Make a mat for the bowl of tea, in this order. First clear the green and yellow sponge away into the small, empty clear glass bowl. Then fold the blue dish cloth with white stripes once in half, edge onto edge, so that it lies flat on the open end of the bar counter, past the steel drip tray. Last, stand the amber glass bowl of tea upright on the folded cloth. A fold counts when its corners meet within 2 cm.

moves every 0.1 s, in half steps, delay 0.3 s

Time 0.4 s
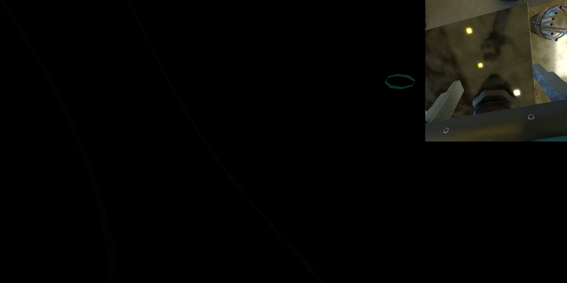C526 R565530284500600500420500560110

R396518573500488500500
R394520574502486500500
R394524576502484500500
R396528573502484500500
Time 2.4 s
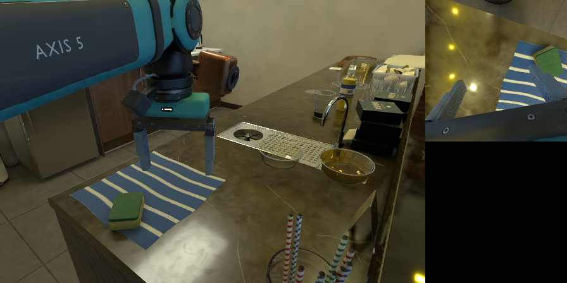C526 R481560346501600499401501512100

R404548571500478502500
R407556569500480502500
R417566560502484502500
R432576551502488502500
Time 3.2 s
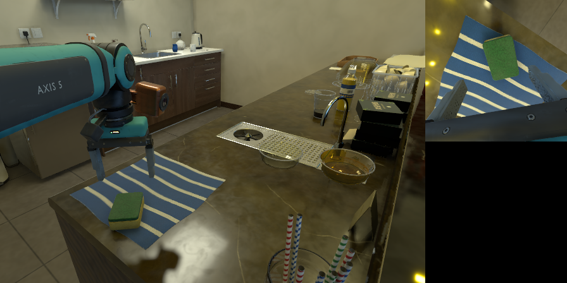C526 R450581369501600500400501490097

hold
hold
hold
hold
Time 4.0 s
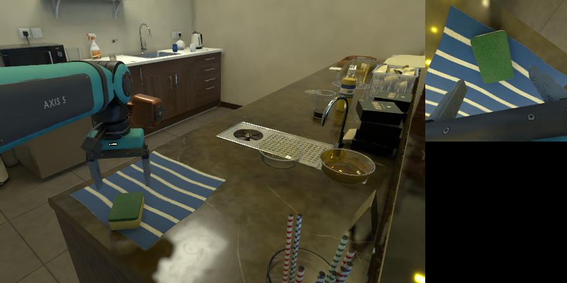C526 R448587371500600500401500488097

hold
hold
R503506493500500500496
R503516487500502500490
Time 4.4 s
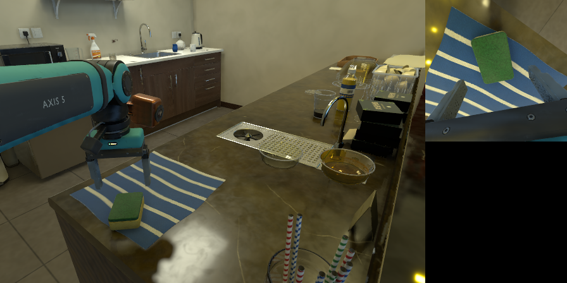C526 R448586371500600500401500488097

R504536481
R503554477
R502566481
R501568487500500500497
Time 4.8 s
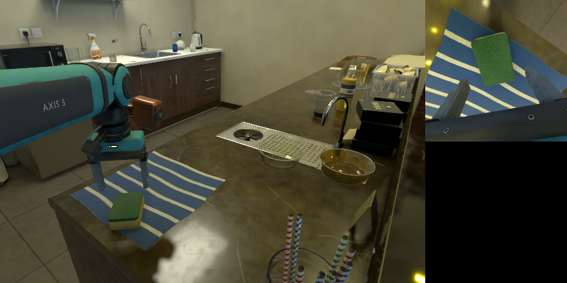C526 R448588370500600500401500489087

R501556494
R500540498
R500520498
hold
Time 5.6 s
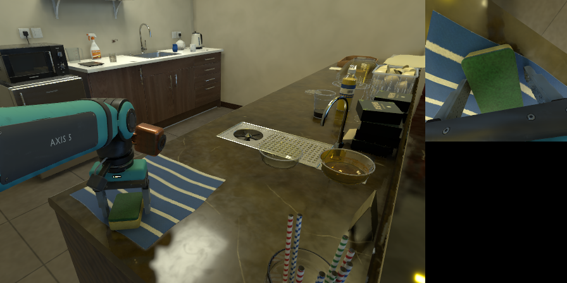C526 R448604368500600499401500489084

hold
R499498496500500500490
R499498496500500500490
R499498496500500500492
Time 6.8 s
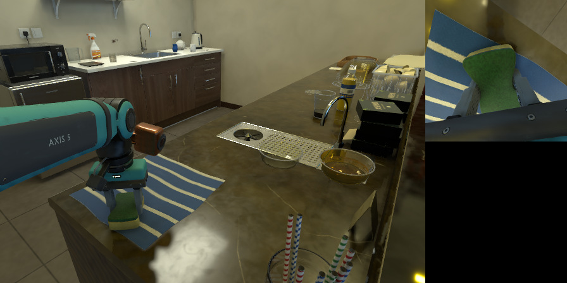C526 R448603368500600500401500489047

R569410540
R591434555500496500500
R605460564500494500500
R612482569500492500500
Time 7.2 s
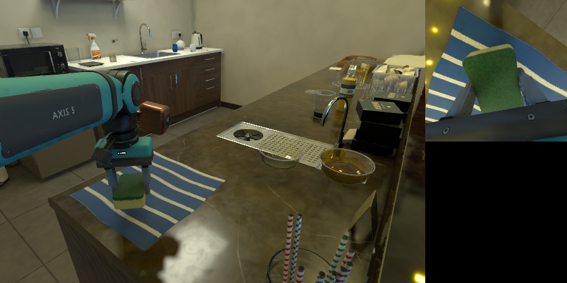C526 R454589371500600500401500489061

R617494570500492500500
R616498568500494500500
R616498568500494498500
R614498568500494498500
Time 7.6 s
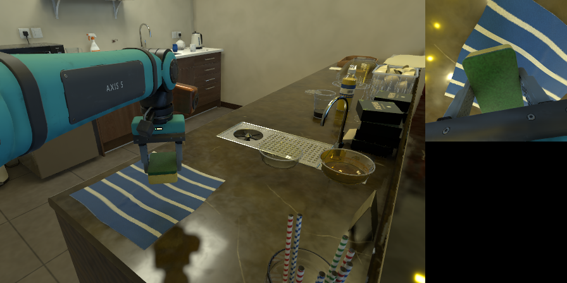C526 R471582382500600500401500485064

R615498570502494498500
R617500570502494500500
R617498570502494500500
R614498568500492500500
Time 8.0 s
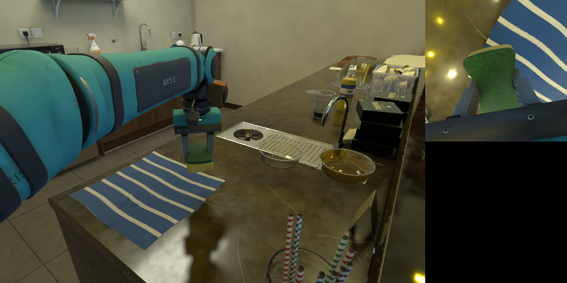C526 R492582395500600499402500481048

R615498570
R614500568500492498500
R617502570502494498500
R614504568502494500500
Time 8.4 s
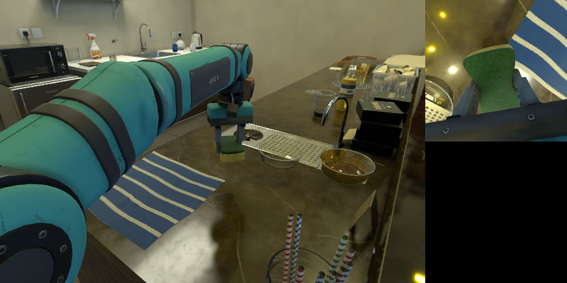C526 R512582407499600500403499477047

R614506568502496500500
R607512566500496500500
R598514560
R574514545
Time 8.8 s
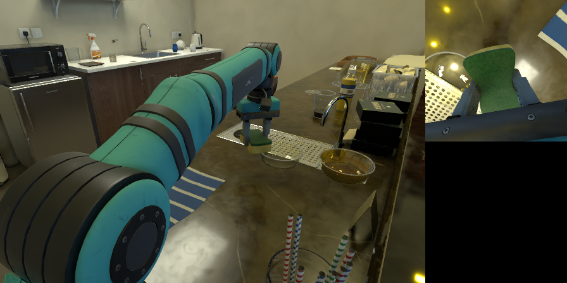C526 R532583420500600500404500474047

R552508529
R525502513
hold
hold
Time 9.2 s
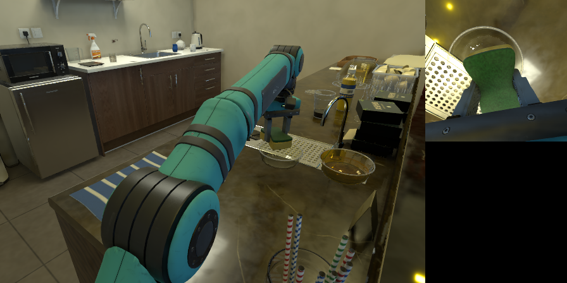C526 R548586430500600500404499472047

hold
R500498498
hold
hold
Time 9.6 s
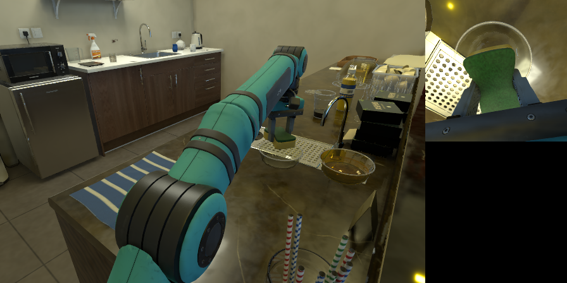C526 R550586431500600500404500472047

R498498498
hold
hold
hold
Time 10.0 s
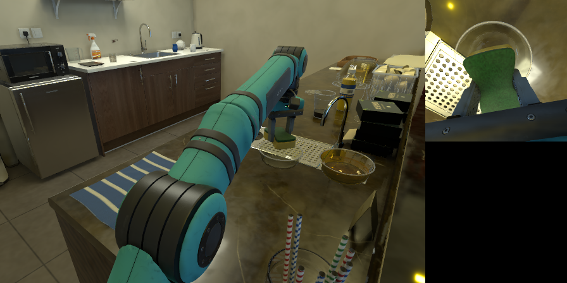C526 R550586431500600500404500472047

R502502491
R507508484
R509524477
R509540477
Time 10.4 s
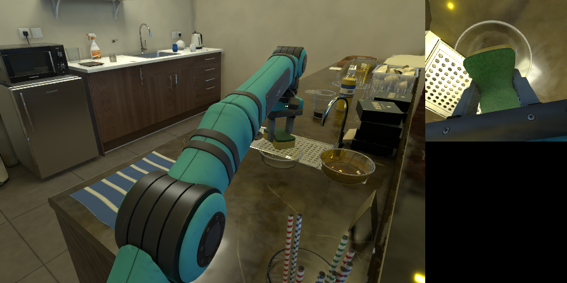C526 R550586431500600500404500472047

R507552484
R502554491
R501544496
R500532498500500500524
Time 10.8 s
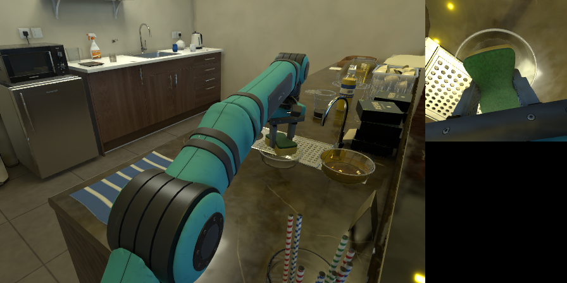C526 R551592428500600500404500472047

R499516496
hold
hold
hold
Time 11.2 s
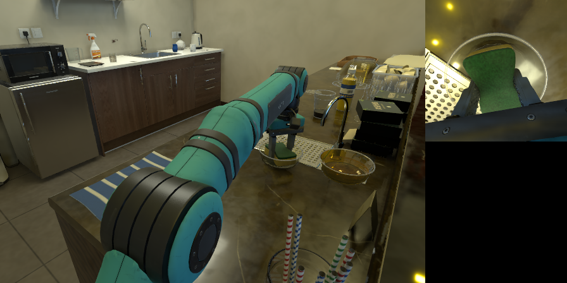C526 R552599428500600500404500472060

hold
hold
hold
R500496498
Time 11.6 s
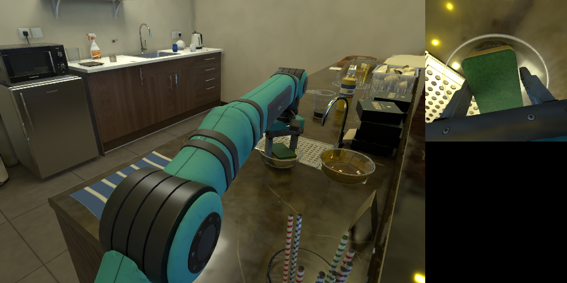C526 R552600428500600500404500472071

hold
hold
R502482498
R500466498
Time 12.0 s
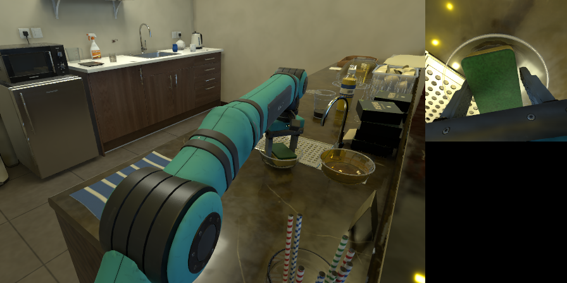C526 R552600428500600500404500472071

R497434497
R488414494502504500497
R458414485502514500500
R420434475500526500500
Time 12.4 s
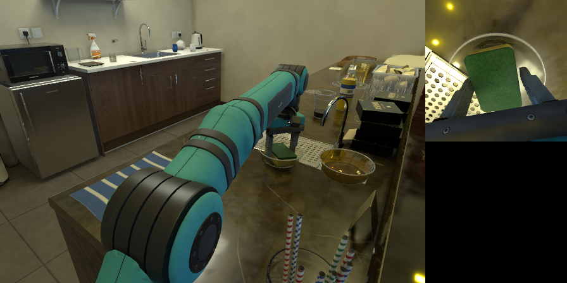C526 R552597428500600500404500472071

R390464466500536500500
R374484461500542500495
R372500460500544500500
R370502460500544500497
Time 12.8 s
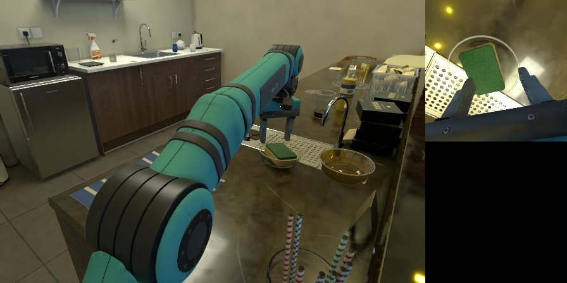C526 R543584425500600500402500482068

R372504462500542500500
R372502460500542500497
R370502460500542500500
R370502460500544502500
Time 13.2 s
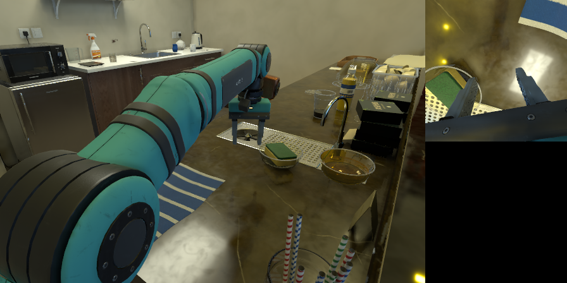C526 R521584419500600500400500508060

R372502460500544502500
R372502462500544502495
R372502460500542500500
R370504460500542500497
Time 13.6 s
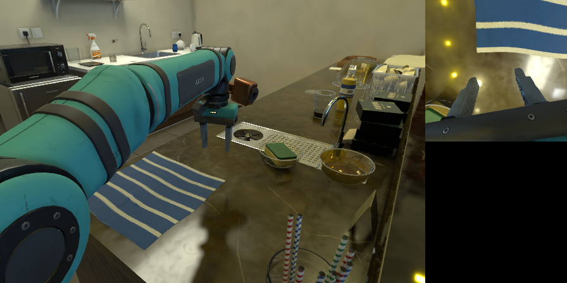C526 R498585413500600500406500534057

R372502460500544500500
R372502460500544502497
R372502462500544502500
R372502462500542502497
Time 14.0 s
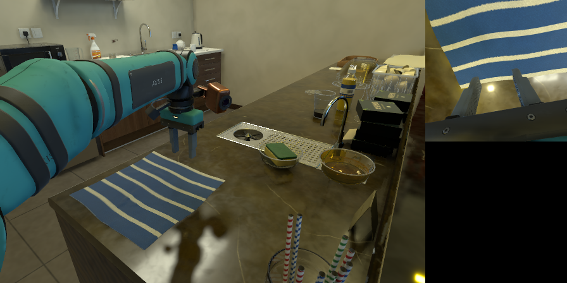C526 R476586406501600500418500557049

R372502462500542500500
R372504460500542500497
R370502460500544502500
R372504460500544502497
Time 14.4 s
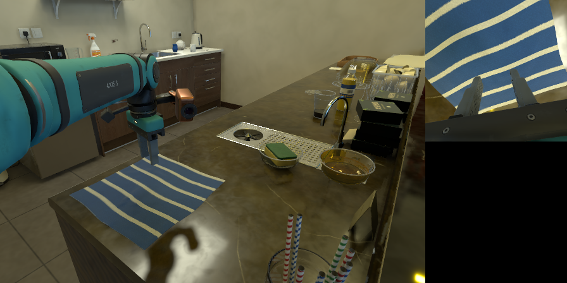C526 R453587400501600501436500577043

R372508462498544502500
R377516463498542502500
R392536467498536502500
R414554473500528502500
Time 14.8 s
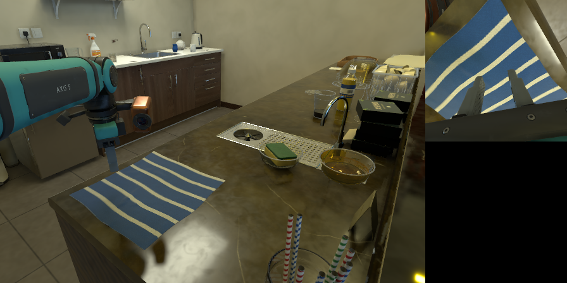C526 R430588393501600501459500591037

R447558483500516502500
R475546491500508502500
R493526495
hold
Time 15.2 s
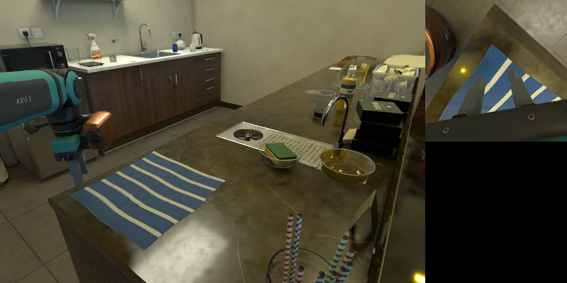C526 R412595388501600500479500598037

R499500496500500500500
hold
hold
hold
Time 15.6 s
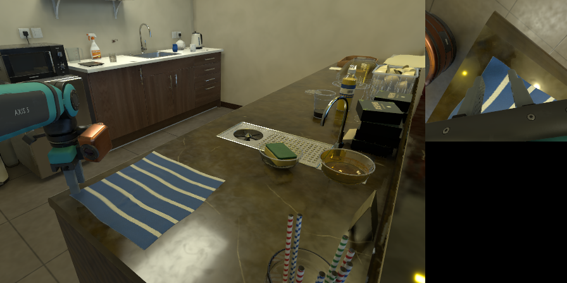C526 R410600388500600500481500598037

R500502498500502500500
R500506498500504500500
R500510500
R498510500
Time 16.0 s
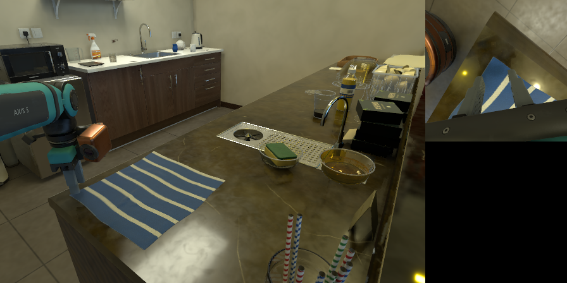C526 R410600388500600500481500598037

R498510500
R498510498
R500510498
R500510498
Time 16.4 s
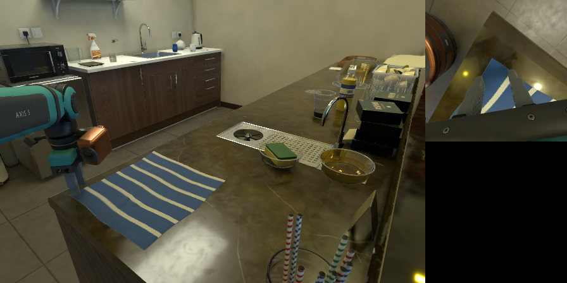C526 R410602388500600500483500599037

R500510498
R500510498
R502510498
R502510498
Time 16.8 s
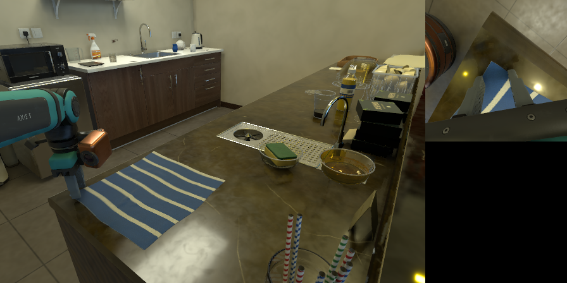C526 R410605388500600500483500599037

R500498498500500500497
hold
hold
R501498496
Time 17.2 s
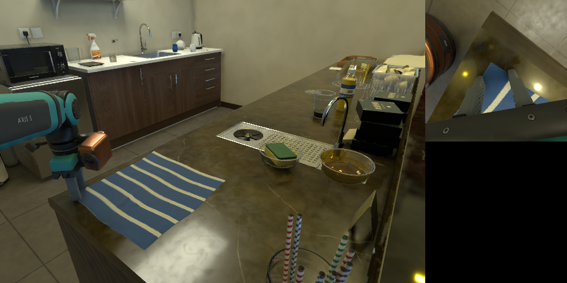C526 R410606388500600500483500599037

hold
hold
R502500498
R502502498500500500495
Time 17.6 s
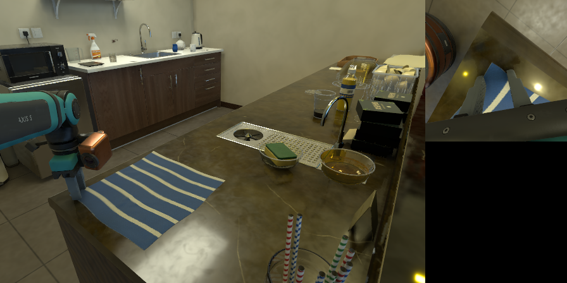C526 R410606388500600500483500599034

hold
R500502498500500500495
hold
R500502498500500500495
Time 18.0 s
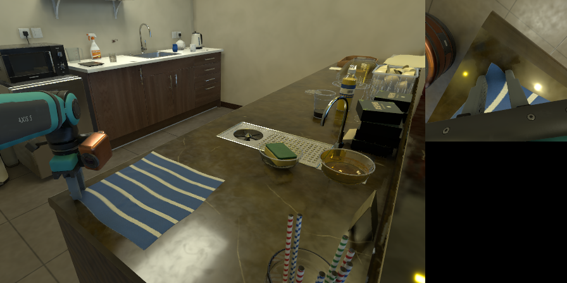C526 R410606388500600500483500599029

hold
R502502498500500500495
hold
R500502498500500500495
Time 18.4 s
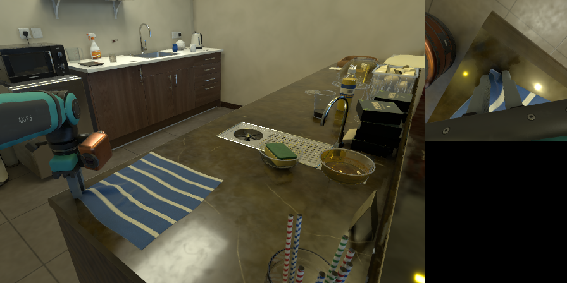C526 R410606388500600500483500599020

hold
R500502498500500500497
hold
R501502496500500500497
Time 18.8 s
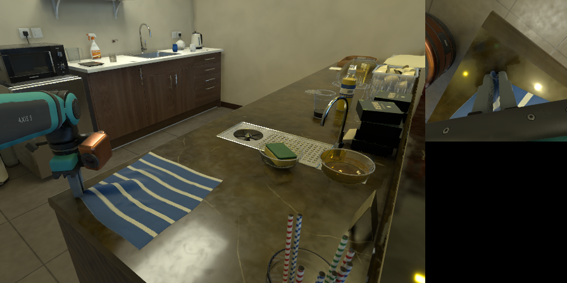C526 R410606388500600500483500599010

hold
hold
hold
R504498499500496502500
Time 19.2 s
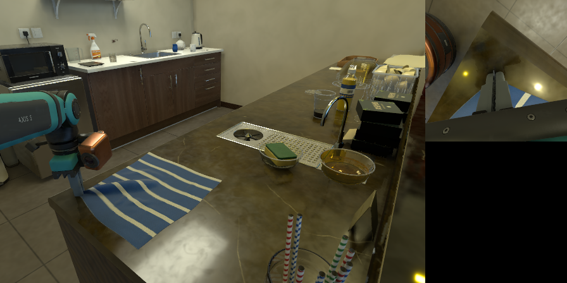C526 R410606388500600500483500599002

R509494502499492504505
R519488504498482511500
R528480508497474515500
R539472509496466517500
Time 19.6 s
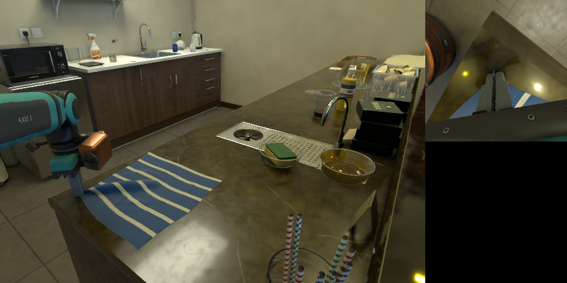C526 R410606388500600500482500598002

R546468512494462518500
R551468517492460518500
R558468520490460521500
R573472530488462521500
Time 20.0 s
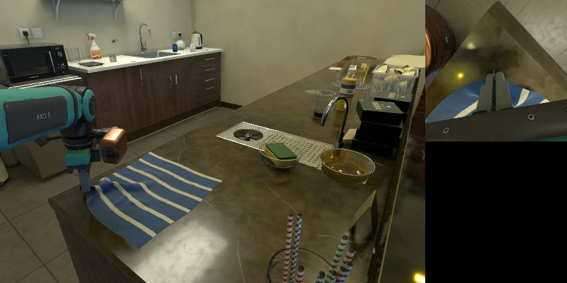C526 R415603390491600497466500594002

R585478540486464520500
R588484552488462517500
R583488559489460513500
R574490565492458508500
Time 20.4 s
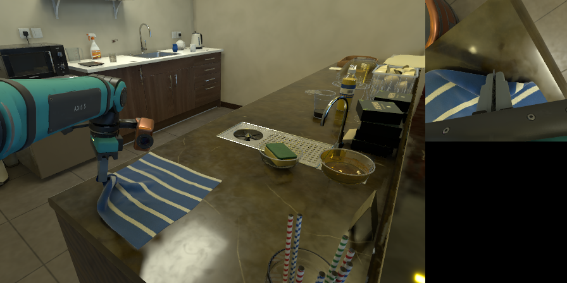C526 R426598395481597488445500583002

R571494568493458506500
R575498567493468506500
R580500562493480506500
R568500546
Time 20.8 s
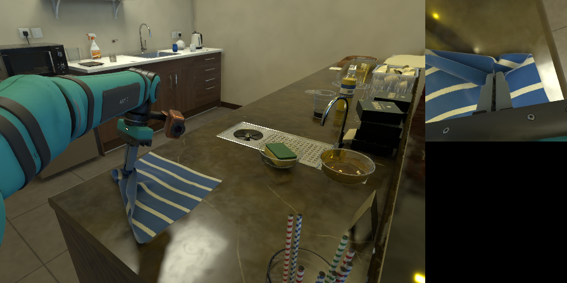C526 R440596405478595476426500568002

R550500530
R525498513
R511498504500500500500
R504498499
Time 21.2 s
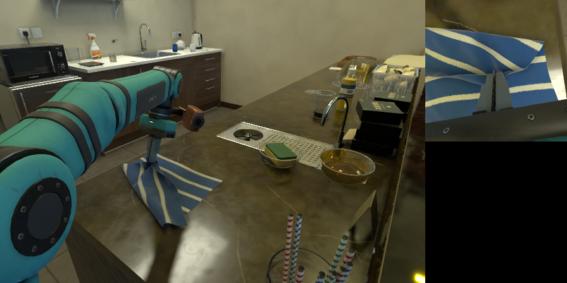C526 R453596416478593470419500558002

hold
hold
hold
R502502498500498500490
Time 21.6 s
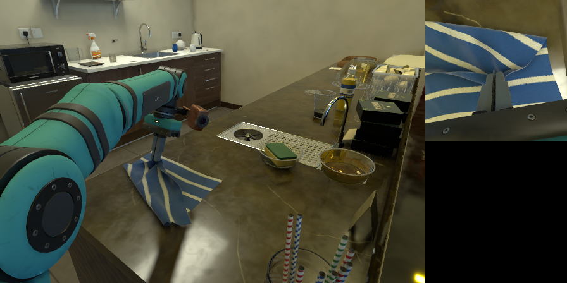C526 R455597417478593470419500558002

R502508500500494500500
R505518503500490500500
R505522505500486500500
R505522505500488500500
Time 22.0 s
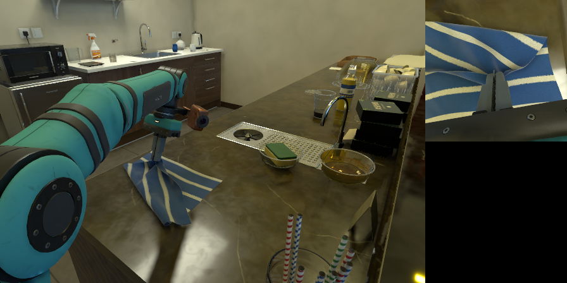C526 R455597417478593470418500558002

R505514503500492500514
R502506502500496500500
hold
hold
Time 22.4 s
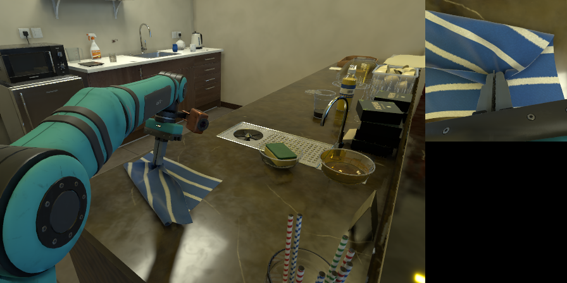C526 R456601419481593468415500552004

hold
R501498496
hold
hold
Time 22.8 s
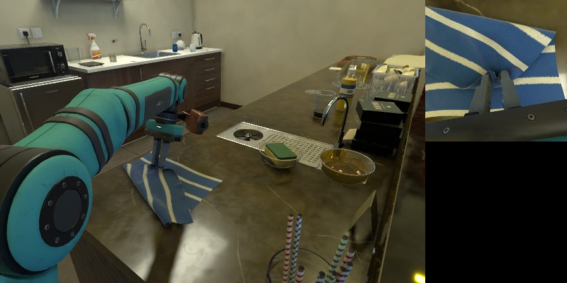C526 R456602419481593467414500551016

hold
hold
hold
hold
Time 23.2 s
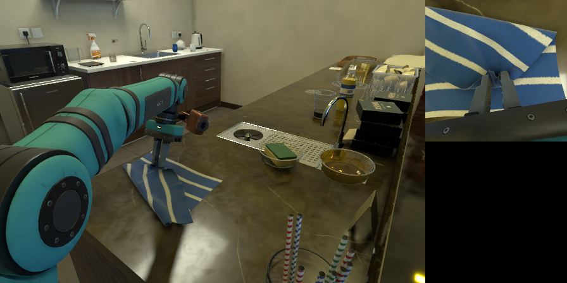C526 R456602419481593468414500551016

hold
hold
hold
hold
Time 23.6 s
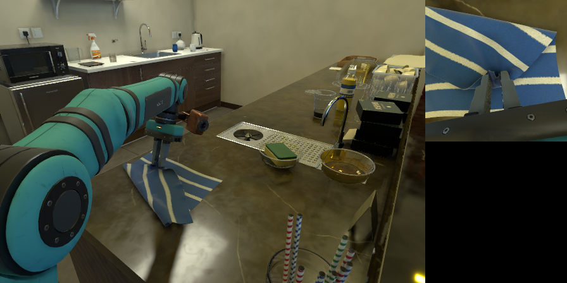C526 R456602419481593468414500551016

hold
hold
hold
hold
